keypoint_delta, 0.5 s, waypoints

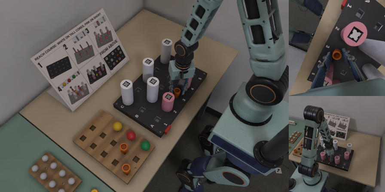R 155 861 621, 0 100 0, -99 0 -15, 42. Camera 929, 0 82 57, 100 0 0

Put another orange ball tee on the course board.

R494418490499500500499499498
